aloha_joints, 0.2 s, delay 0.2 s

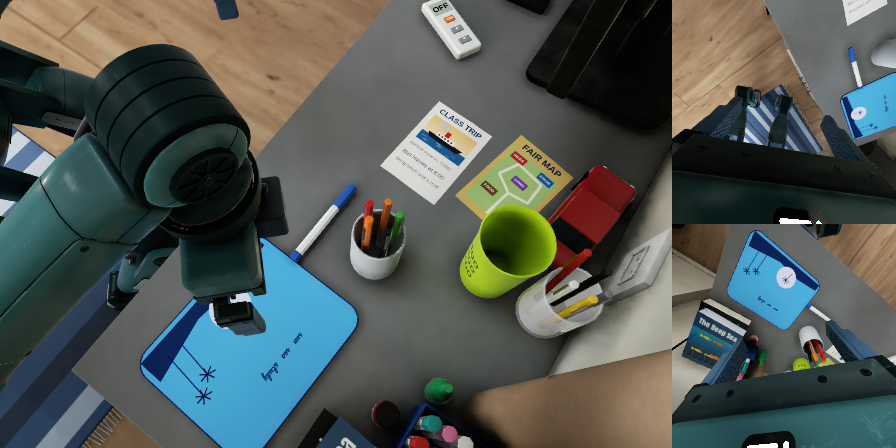R joints 109 74 -82 98 -80 115 -153, 398 -417 259, 0 0 -100, 0 100 0, 110. L joints 98 -4 -67 77 93 -113 83, 409 -79 263, 0 0 -100, 0 -100 0, 110. Torso joints 305. Camera 457 -564 682, 5 36 -93, 99 -17 -1
[1.712, -0.064, -1.173, 1.338, 1.626, -1.979, 1.444, 1.00, 1.898, 1.291, -1.426, 1.715, -1.403, 2.010, -2.674, 1.00, 0.305]

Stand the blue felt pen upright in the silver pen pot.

[1.712, -0.063, -1.173, 1.338, 1.626, -1.979, 1.444, 1.00, 1.888, 1.276, -1.430, 1.715, -1.404, 1.994, -2.591, 0.90, 0.305]
